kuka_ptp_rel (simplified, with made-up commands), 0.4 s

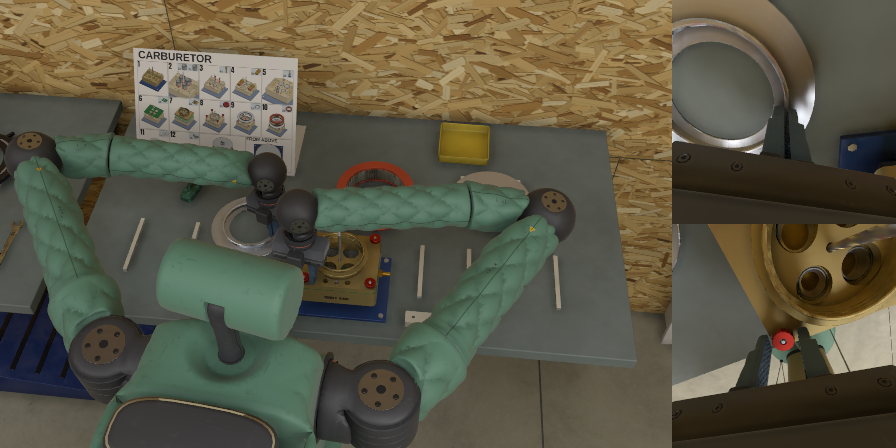R joints 91 32 -81 140 98 -96 -66, 432 -14 116, 0 0 -100, -9 -100 0, 32. L joints 97 43 -101 124 -90 82 -116, 617 106 17, 0 0 -100, -27 -96 0, 3. Torso joints 530. Base. Camera -575 -334 1512, 63 15 -76, 21 -98 -2

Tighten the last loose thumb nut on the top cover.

R: PTP_REL {A1 -2.15, A2 -0.24, A3 2.27, A4 -0.10, A5 -0.18, A6 -2.04, A7 -46.72}
L: PTP_REL {A1 0.13, A2 0.01, A3 0.09, A4 0.00, A5 0.19, A6 0.10, A7 -0.03}
L: GRIP(0.2)
SET_torso({t1 -2.0})
